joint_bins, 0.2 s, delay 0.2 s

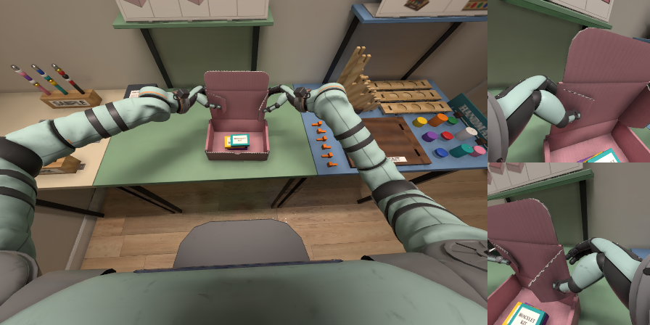R joints 34 36 -19 106 71 -61 74, 546 -95 148, 2 81 -59, 100 -3 0, 45, tips 12 10 104, 18 68 105, 3 68 105. L joints 60 56 -63 101 58 -23 97, 560 60 144, -1 -83 -55, -100 1 0, 2, tips 12 -23 103, 17 -37 104, 4 -38 102. Torso joints 241. Base. Camera 127 -3 545, 45 -2 -89, -4 -100 1

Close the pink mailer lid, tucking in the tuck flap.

120 123 129 137 116 130 138 122 127 126 128 128 126 128 128 126 128 128 128 128 128 128 128 128 0 128 128 128 128 128 128 128 128 128 128 128 128 128
